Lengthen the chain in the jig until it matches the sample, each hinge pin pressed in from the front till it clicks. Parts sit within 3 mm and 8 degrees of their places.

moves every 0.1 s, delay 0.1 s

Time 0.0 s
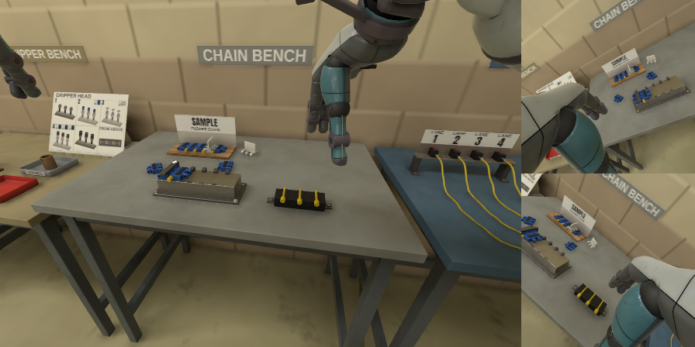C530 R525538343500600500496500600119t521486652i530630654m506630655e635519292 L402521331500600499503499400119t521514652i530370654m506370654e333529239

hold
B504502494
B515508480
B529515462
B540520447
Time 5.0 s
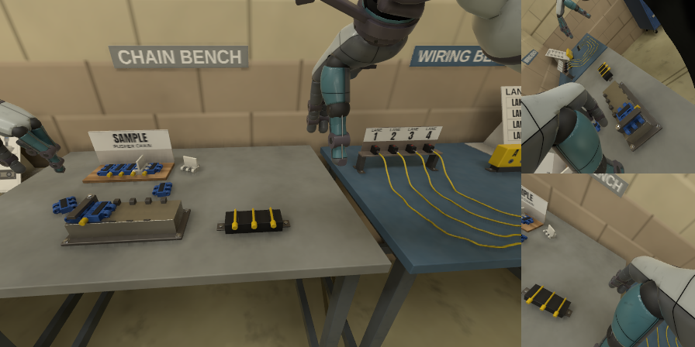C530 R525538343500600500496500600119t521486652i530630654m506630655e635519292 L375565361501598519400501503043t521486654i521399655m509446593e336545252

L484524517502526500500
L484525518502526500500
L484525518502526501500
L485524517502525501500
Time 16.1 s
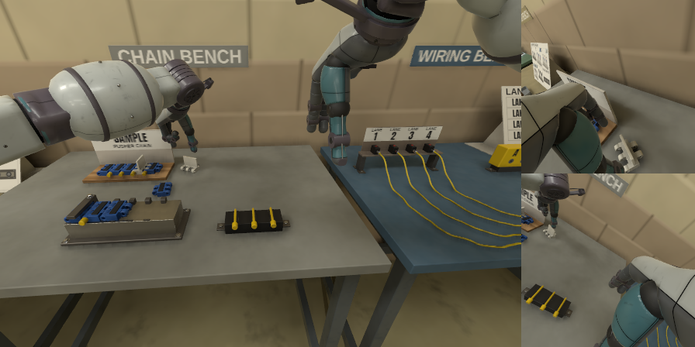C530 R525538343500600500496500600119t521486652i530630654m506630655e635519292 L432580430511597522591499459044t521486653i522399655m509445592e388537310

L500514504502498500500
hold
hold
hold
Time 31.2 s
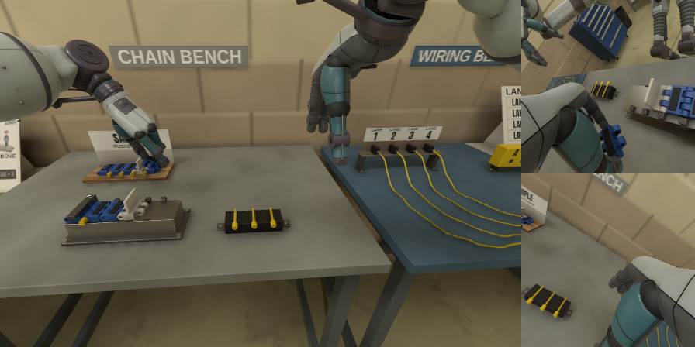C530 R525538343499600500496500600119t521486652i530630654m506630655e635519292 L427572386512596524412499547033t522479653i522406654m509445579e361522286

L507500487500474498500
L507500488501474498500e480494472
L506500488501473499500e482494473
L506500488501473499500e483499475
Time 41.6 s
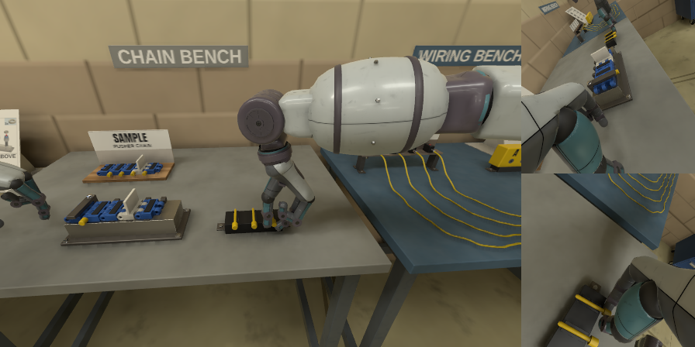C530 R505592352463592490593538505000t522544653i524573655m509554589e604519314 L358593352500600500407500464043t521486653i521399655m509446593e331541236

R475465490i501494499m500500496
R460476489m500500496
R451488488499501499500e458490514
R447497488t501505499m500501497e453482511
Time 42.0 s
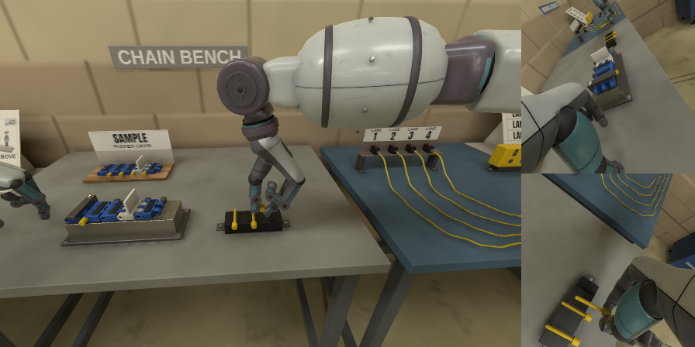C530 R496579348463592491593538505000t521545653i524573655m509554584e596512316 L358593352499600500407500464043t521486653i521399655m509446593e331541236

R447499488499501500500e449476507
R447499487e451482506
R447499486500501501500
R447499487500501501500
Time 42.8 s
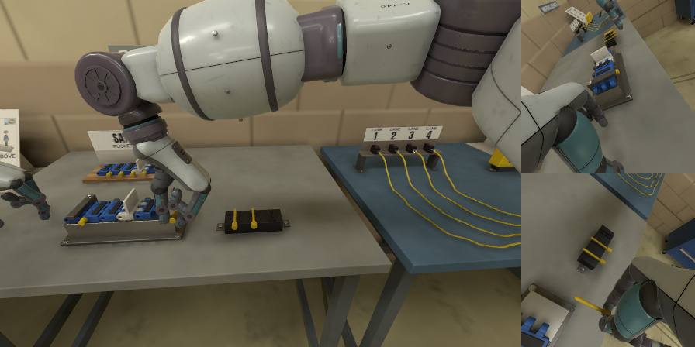C530 R451578336463592490593537501000t521545653i524573655m509555581e554501320 L358593352499600500407499464043t521486653i521399655m509446593e331541236

R448501487e446486488
R449507488500501501500e447492488
R451514489e449499489
R455520490500501501500e452505490
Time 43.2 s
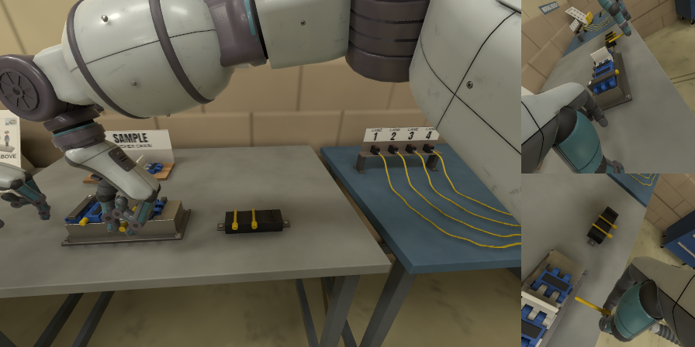C530 R429580331463593490593537499000t521545653i524573655m509555581e530495315 L358593352500600500407500464043t521486653i521399655m509446593e331541236

R461525493e458512493
R473522502e473519500
R485516509e487523506
R495508509e498517507
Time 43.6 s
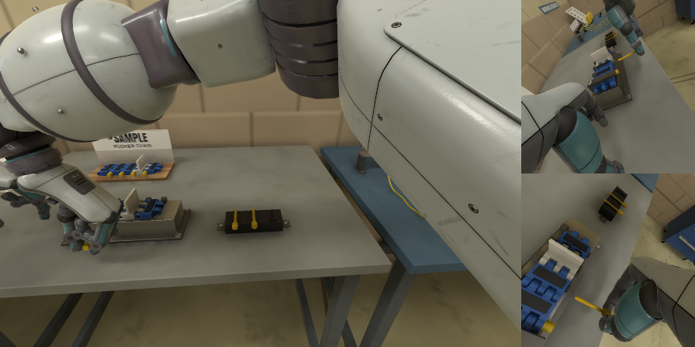C530 R412589328463593490593537498000t521545653i524573655m509555581e513500312 L359593352500600500407500464043t521486653i521399655m509446593e331541236

hold
R500500500
hold
hold
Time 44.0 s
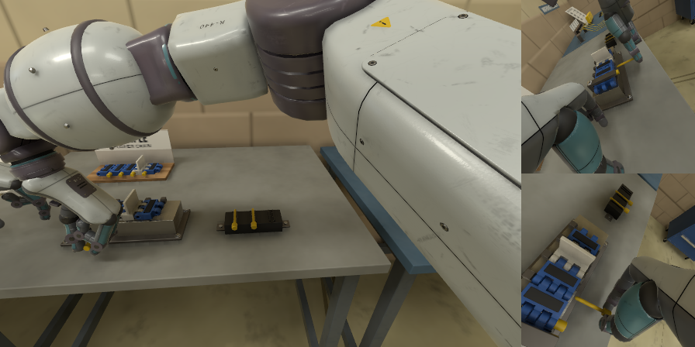C530 R411591330463592490593537498000t521545653i524573655m509555581e512504314 L358593352500600500407500464043t521486653i521399655m509446593e331541236

R500500501t502505498
hold
R500499501
hold
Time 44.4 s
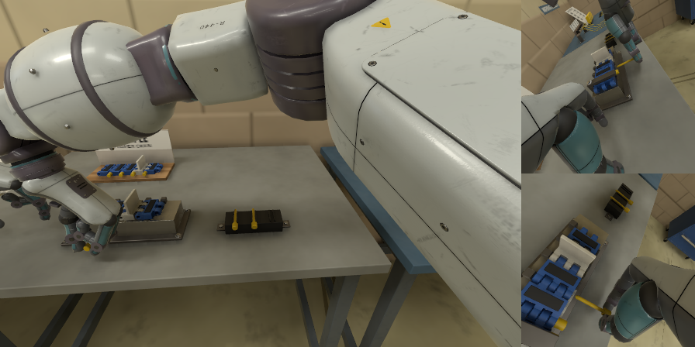C530 R411591330463592490593537498000t522545653i524573655m509555581e512504314 L358593352500600500407500464043t521486653i521399655m509446593e331541236

R500500500
hold
hold
R498495501501498500500
R497491501502496500500e499501500
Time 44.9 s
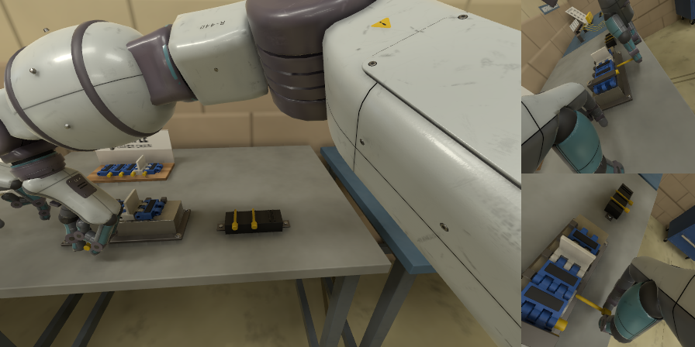C530 R411591330463592490593537499000t522545653i524573655m509555581e512504314 L358593352500600500407500464043t521486653i521399655m509446593e331541236

hold
R500498500
hold
R500500500
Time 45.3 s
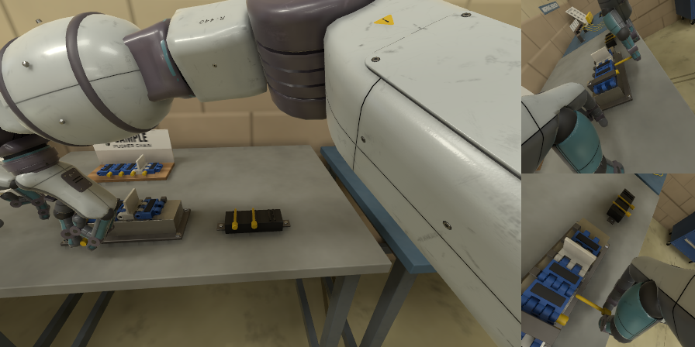C530 R410588331463592491593538502000t522545653i524573655m509555581e512504314 L358593352500600500407500464043t521486653i521399655m509446593e331541236

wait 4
R500500499
hold
hold
hold
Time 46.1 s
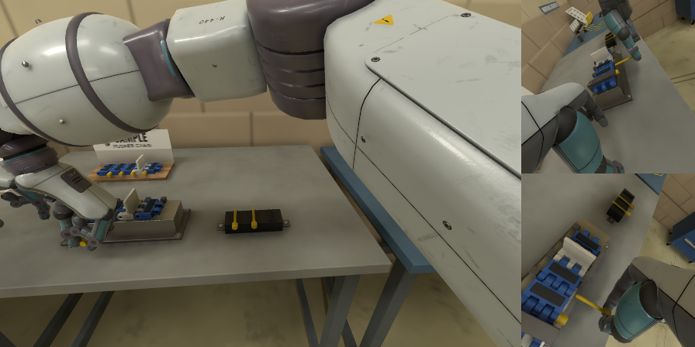C530 R410588330463592491593538502000t522545653i524573655m509555581e512504314 L358593352500600500407500464043t521486653i521399655m509446593e331541236

R500500501
R499500502e500507503
R499500503e502511505
R499500504e502511505
R500500505e502511505
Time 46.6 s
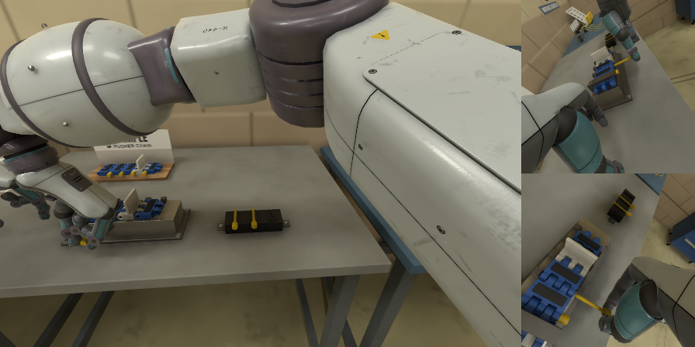C530 R410588331463592490593538502000t522545653i524573655m509555581e512506315 L358593352500600500407500464043t521486653i521399655m509446593e331541236

R500500506e502512505
R500500506e501513505
R500500506e501511504
R499501505e500512504
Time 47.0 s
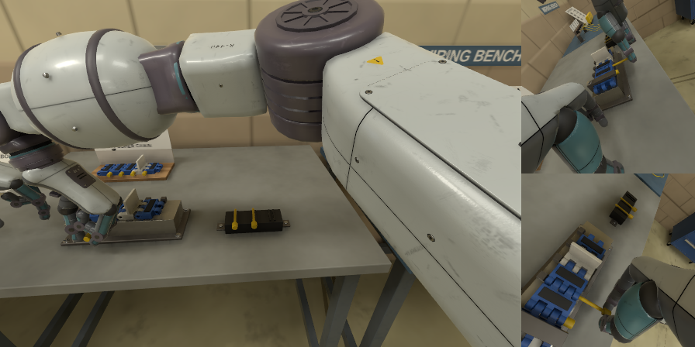C530 R410588334463592490593537502000t522545653i524573655m509555581e513511317 L358593352500600500407500464043t521486653i521399655m509446593e331541236

R499500505501500500500e500509503
R499501505e501510503
R499500506e500510503
R500501506e501511503
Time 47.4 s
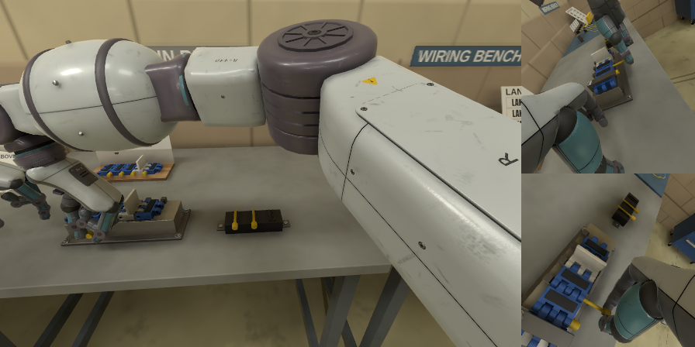C530 R409588336463592491593538502000t522545653i524573655m509555581e513516318 L358593352500600500407500464043t521486653i521399655m509446593e331541236

R500500506e499504501
Re500501500
R500499502
R500501501
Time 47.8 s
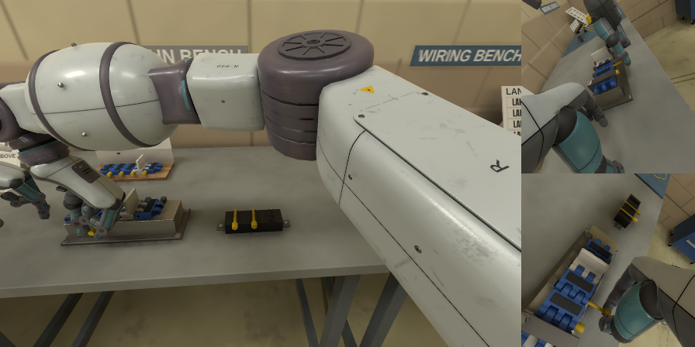C530 R409588338463592491593537502000t522545653i524573655m509555581e513518319 L358593352500600500407500464043t521486653i521399655m509446593e331541236

hold
hold
Rt500502500i500497499
Rt501500500i500499500
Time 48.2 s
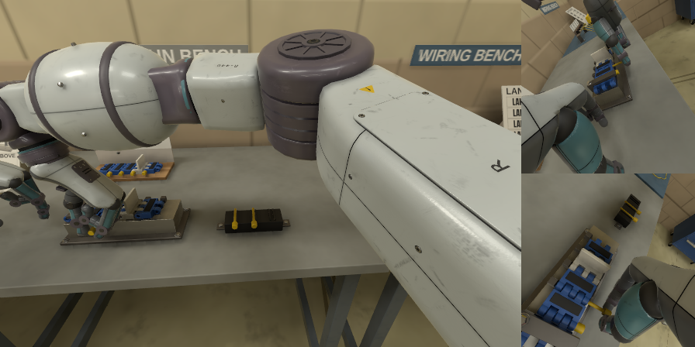C530 R409588338463592491593537502000t522545653i524573655m509555581e513518319 L358592352500600500407500464043t521486653i521399655m509446593e331541236

Rt500499500i500501500
hold
Rt500499500i500501500
Ri500502500
Rt500498500i500502500
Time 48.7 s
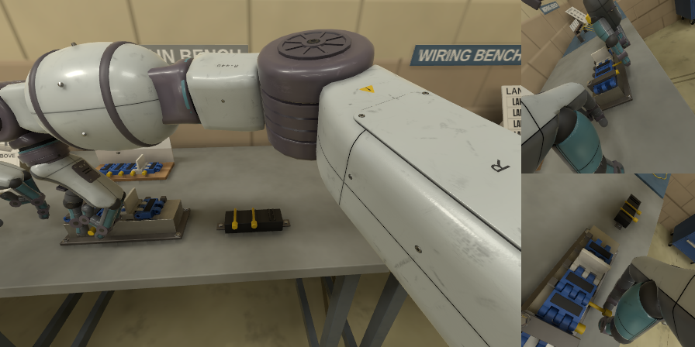C530 R409588338463592491593537502001t522543653i524574655m509555581e513518319 L358592352500600500407500464043t521486653i521399655m509446593e331541236

Ri499502500m500500502
Rm500501504
Rt500499500m500500505
R500500497500499500500m500501505
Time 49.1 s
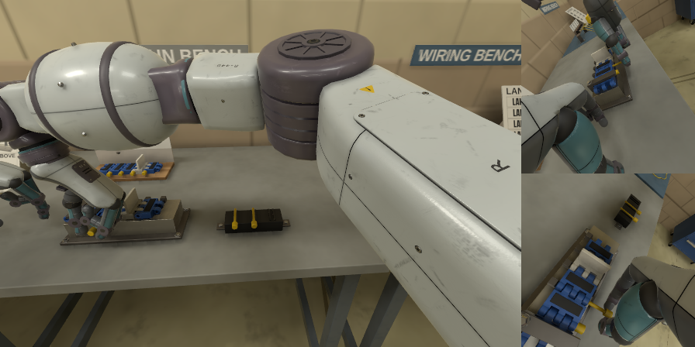C530 R409588338463592491593537502004t521541653i523576655m509555584e513518319 L358592352500600500407500464043t521486653i521399655m509446593e331541236

R501500493t500499500m500501504
R501500490500498500500m500500503
R501500489500498500500m500500503
R500500492
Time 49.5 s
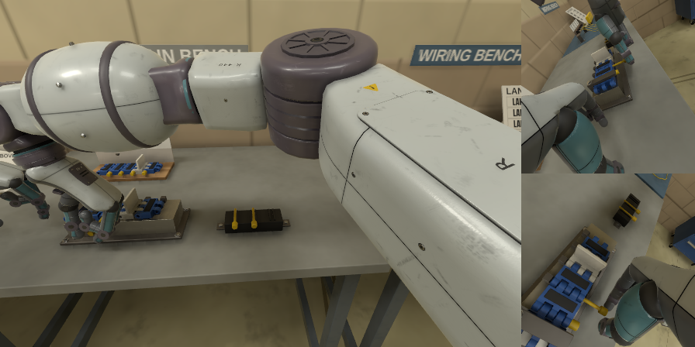C530 R410588335463592490593538504005t521540653i523576655m509555589e513517319 L358592352500600500407500464043t521486653i521399655m509446593e331541236

R500500496500499500500m500500502
hold
Rm500499501
Rm500499501
R499500500t500502500i501495499m500499501
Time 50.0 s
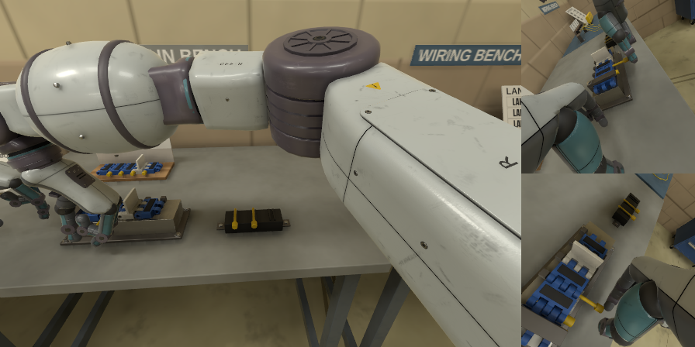C530 R410588333463592490593538506005t521540653i523576655m509555592e514517319 L358592352500600500407500464043t521486653i521399655m509446593e331541236

R498499499t500504501i501493500
R498498498t500504500
R498497498t500505500i501495500
R498498500t500505500i501494500
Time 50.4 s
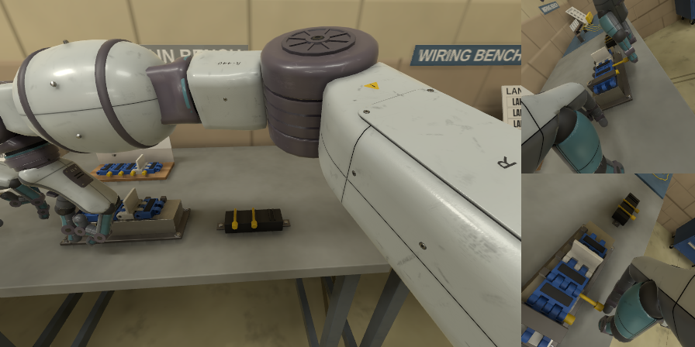C530 R409587333463592490593538505000t521544653i524570655m509554593e513517319 L358592352500600500407500464043t521486653i521399655m509446593e331541236

R499499503t500504500
R499500505t500505500
R500500506t500503499i500496499
R500500507t501512496i502486495m500500497
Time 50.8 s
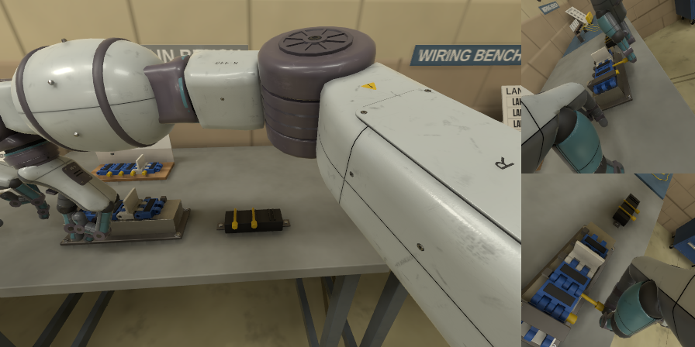C530 R408587334463592490593538505000t521549654i525567656m509554593e513517319 L358592352500600500407500464043t521486653i521399655m509446593e331541236

R500500508t503523491i505475490m500499496
R500501509t502517494i504481493m500500496
R500501508t501508497i502490497m500500496
R500500509t500500499i500498499m500500496
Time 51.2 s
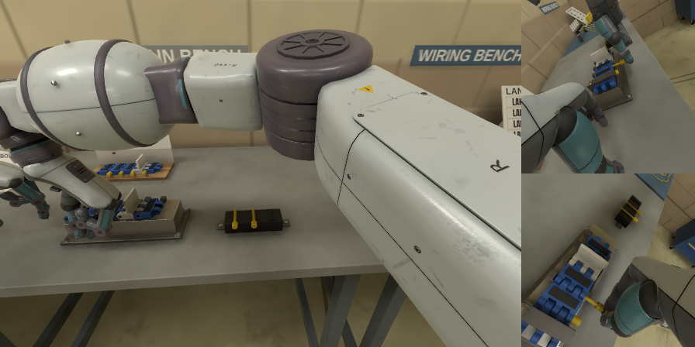C530 R408587336463592489593537505000t522551653i528564655m509554588e512518319 L358592352500600500407500464043t521486653i521399655m509446593e331541236

R499500512i498499499m500500496
R499501512t500502499i500498499m500501497
R500501512m500501499
R501501510i501496499m500500501
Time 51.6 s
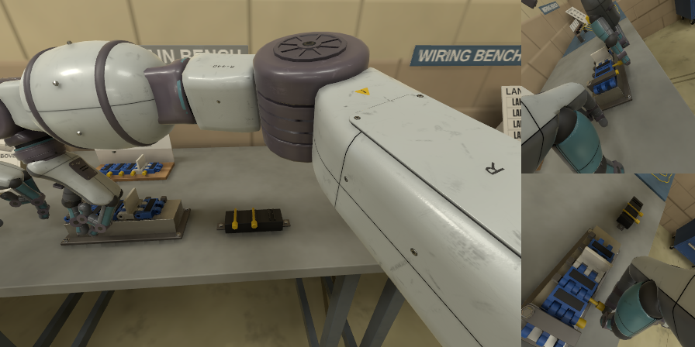C530 R408587338463592490593538505000t521549652i525567655m509555584e511518319 L358592352500600500407500464043t521486653i521399655m509446593e331541236

R500500510
R500500510
R500501510
R500501510e498498499
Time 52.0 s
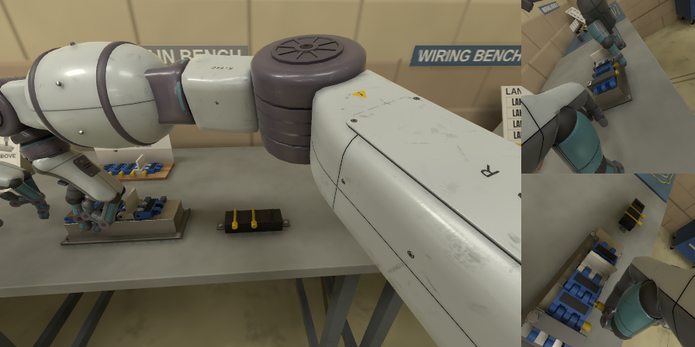C530 R408587341463592490593538505000t521549652i525567655m509554585e511519319 L358592352500600500407500464043t521486653i521399655m509446593e331541236

R500500510e497498499
R500500509i501496499e498498499
Rt500503500i501495499
hold
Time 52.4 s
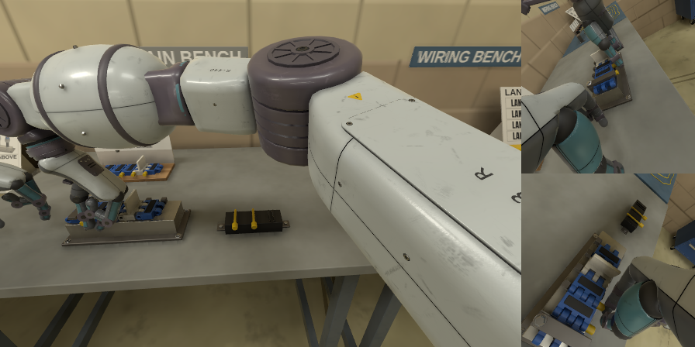C530 R408588343463592490593538505000t521549652i525567656m509554585e510519319 L358593352500600500407500464043t521486653i521399655m509446593e331541237

hold
hold
R505494499t501501499i501496499m500500501
R513486494t501496500i500504500m500500504
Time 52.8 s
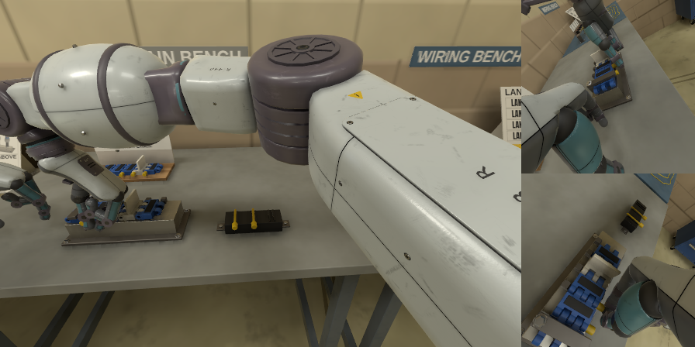C530 R408587343463592490593538505000t521550653i525567656m509554585e510519319 L358593352500600500407500464043t521486653i521399655m509446593e331541236

R527479496t500490500i498513501m500500507
R539476500500500500500t500489500i498512500m500500507
R547480504t500492500i498514500m500500504e547484507
R551487505e550483505
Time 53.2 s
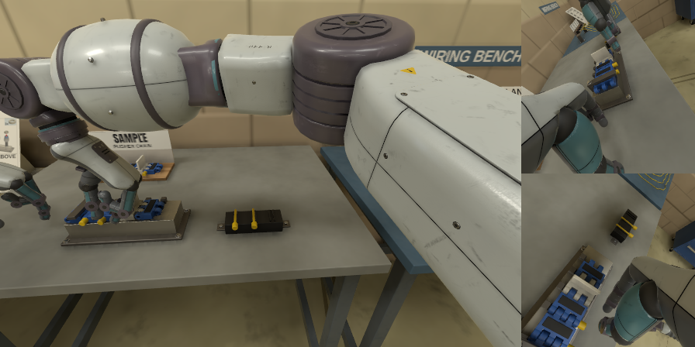C530 R420579342463592491592538505004t521539653i524574657m509554592e522514321 L358593352500600500407500464043t521486653i521399655m509446593e331541236

R552495506i500502499e549479501
R553498507e548480499
R553500506e549488499
R554500506e549494499
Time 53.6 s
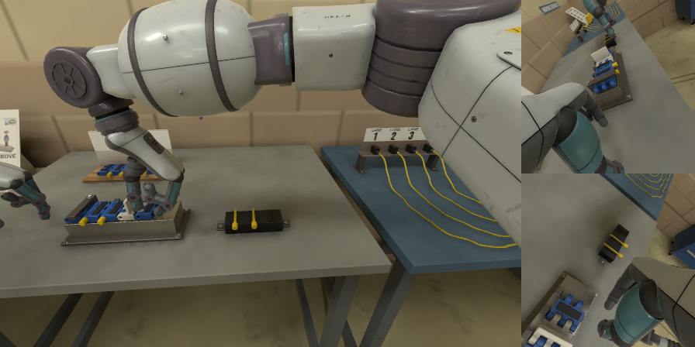C530 R442577345463592491592538505008t521537653i523579655m509554593e543506322 L358593352500600500407500464043t521486653i521399655m509446593e331541236

R553501506
R552499507
R552500506
R552500506e547500492
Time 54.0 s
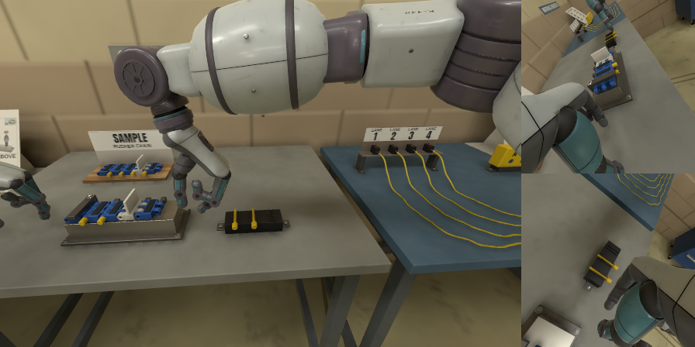C530 R464577347462592491592538505008t521537653i524578655m509554593e564504321 L358593352500600500407500464043t521486653i521399655m509446593e331541236

R552502506e546500490
R551505506e544504490
R546513505e540508491
R537521504e531512494
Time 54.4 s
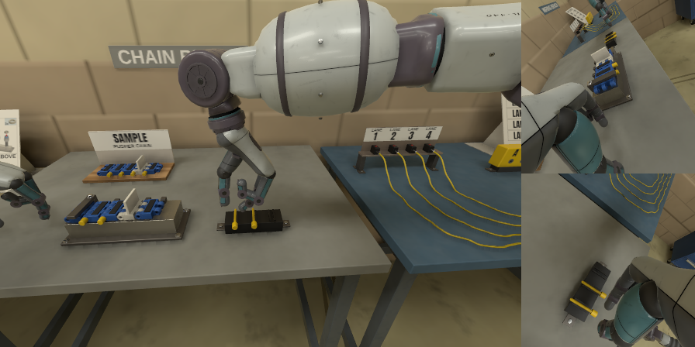C530 R486578350462592491592538505008t521537653i524578655m509554593e584505317 L358593352500600500407500464043t521486653i521399655m509446593e331541236

R521524503e516511498
R508523501
R501514500
hold
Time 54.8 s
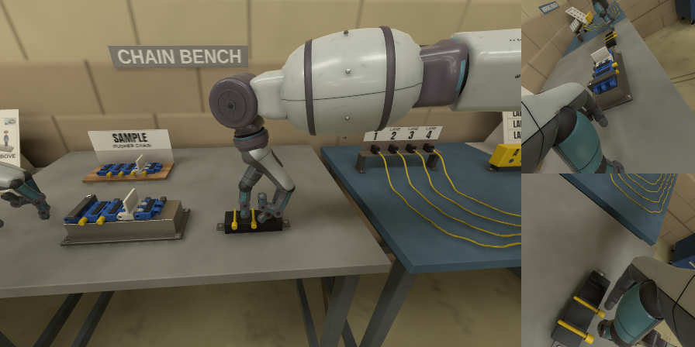C530 R494587351463592490592538505008t521537653i524578655m509554593e593510316 L358593352500600500407500464043t521486653i521399655m509446593e331541236

hold
hold
hold
hold
R499508500
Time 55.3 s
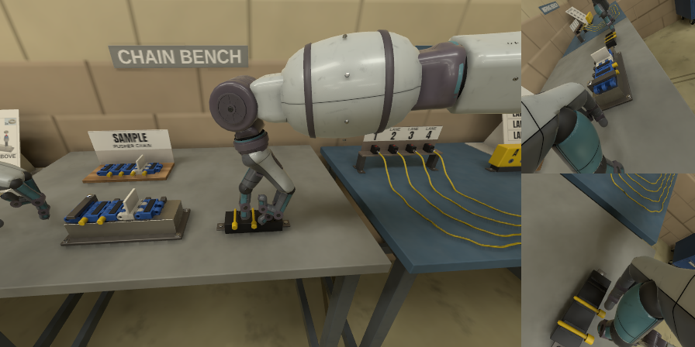C530 R494588351463592491593538505008t521537653i524578655m509554593e593510316 L358593352500600500407500464043t521486653i521399655m509446593e331541236

R499515499
R500517499
R500513500
hold
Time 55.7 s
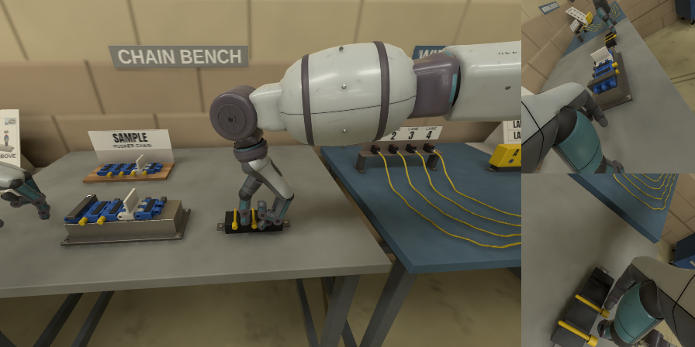C530 R494592351463592491593538505008t521537653i524578655m509554593e593513317 L358593352500600500407500464043t521486653i521399655m509446593e331541236

hold
R500500500
hold
Rt500501500i500498500
Rt500504500i500495500
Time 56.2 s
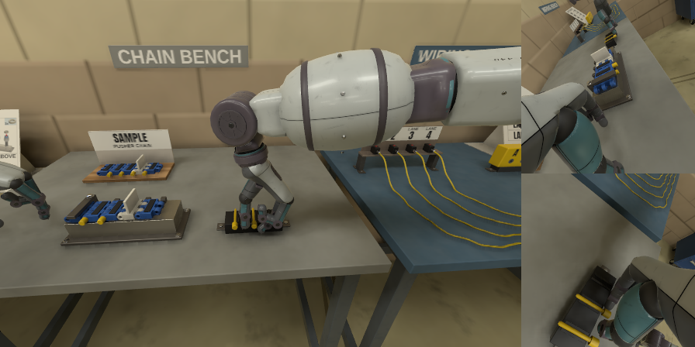C530 R494594351463592491593537505008t521537653i523578655m509554593e593514318 L358593352500600500407500464043t521486653i521399655m509446593e331541236

hold
Rt500504500i501494500
Rt500503500i501494500
Rt500503500i501494500
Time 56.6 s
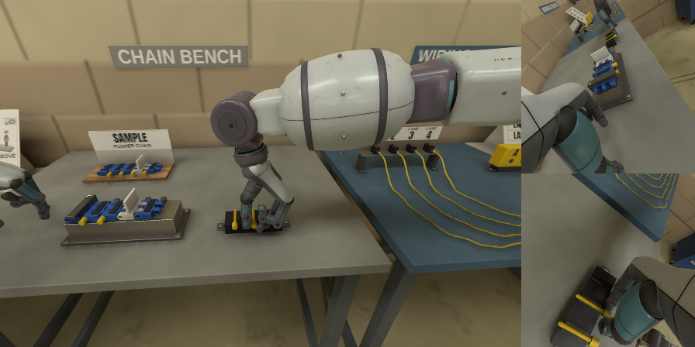C530 R494594351463592491593538505001t521542653i524573655m509554593e593514318 L358593352500600500407500464043t521486653i521399655m509446593e331541236

Rt500501500i500497499
Rt501505498i501494497m500500497
R500498500t501503499i501496498m500499496
R500487499t500502499i500497499m500499496
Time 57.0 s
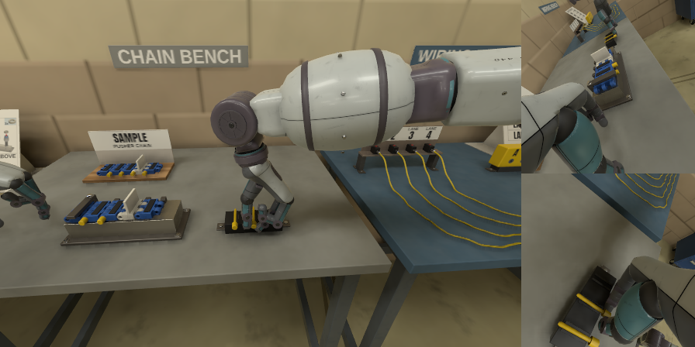C530 R494594351463592491593538505000t522542653i524571655m509554591e593514317 L358593352500600500407500464043t521486653i521399655m509446593e331541236

R498473497m500500496e500484495
R489463493e491478496
R477462489m500501498e481478499
R462473487499501500500e467484505
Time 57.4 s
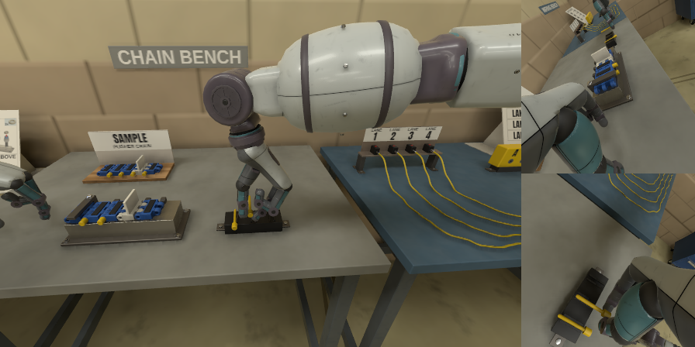C530 R491583349463592491592538505001t521541653i524571655m509554587e592509316 L358593352500600500407500464043t521486653i521399655m509446593e331541236

R450487486
R445497485499501500500t501504499m500500499
R444500485499501500500i501496499
R445500484499501500500t501505499m500500498e449497507
